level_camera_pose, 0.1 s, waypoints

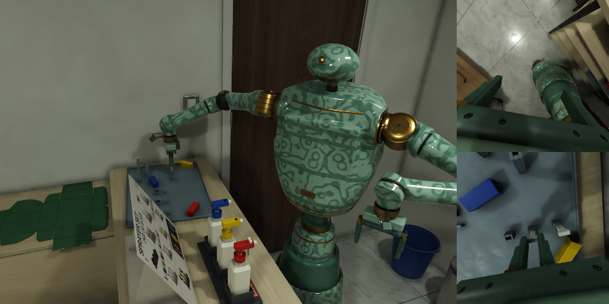R -272 773 1512, 0 100 0, -23 0 97, 18. L 468 703 827, 0 100 0, -82 0 58, 110. Base. Camera 1694, 1 42 91, 100 -1 0
R432693628500600500477500597018 L617676457500600500418500558110 B500500500

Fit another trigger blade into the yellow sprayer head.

R432691628500600500477500597000 B500500499
